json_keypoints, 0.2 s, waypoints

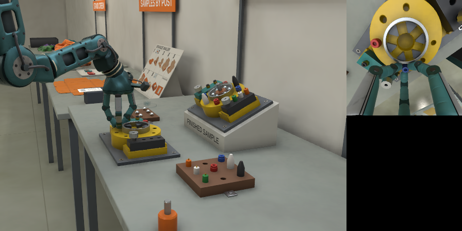R 441 -53 68, 0 1 -100, -91 42 0, 15, tips 0 -14 152, 15 9 152, -13 8 152. Base. Camera -462 -737 400, 84 46 -27, 48 -88 0
{"arm": {"points": [441.0, -53.5, 188.0, 457.0, -59.8, 68.0, 425.4, -45.2, 68.0], "thumb": [0.0, -14.4, 151.8], "index": [15.3, 8.9, 151.8], "middle": [-13.0, 7.5, 152.4]}, "base": [0.0, 0.0, 0.000]}

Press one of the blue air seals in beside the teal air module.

{"arm": {"points": [441.3, -53.2, 187.5, 463.3, -62.9, 67.5, 419.6, -42.2, 67.6], "thumb": [0.0, -21.5, 151.8], "index": [19.4, 11.3, 152.6], "middle": [-20.1, 11.6, 152.4]}, "base": [0.1, 0.0, 0.000]}
